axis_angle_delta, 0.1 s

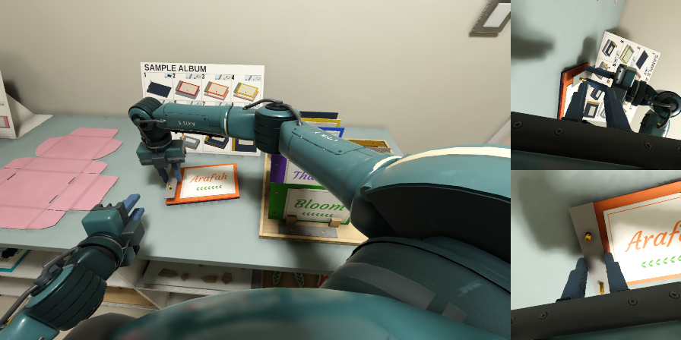R 588 -97 42, 0 2 -100, -47 -88 -2, 27. L 474 7 110, 82 -45 -34, 30 -16 94, 26. Base. Head -36 44. Camera 96 -48 486, 58 -42 -70, -59 -81 0

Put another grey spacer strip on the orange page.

right position: 0.0 0.0 -1.3; rotation: -0.80 0.60 -0.01 0.5; gripper: 4.1
left position: 0.0 0.0 0.0
base: 0.0 0.0 0.0
